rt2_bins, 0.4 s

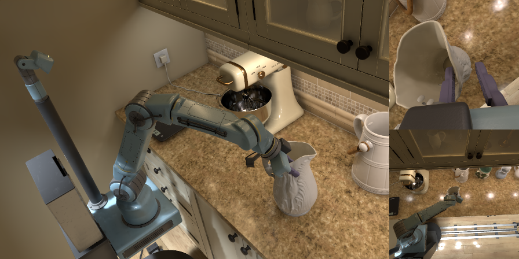R 436 -492 231, 52 -31 -80, -56 -83 -4, 32. Base. Camera -129 -1070 1036, 35 71 -61, 80 -56 -20

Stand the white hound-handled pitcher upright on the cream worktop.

0 132 125 122 128 128 128 142 128 128 128
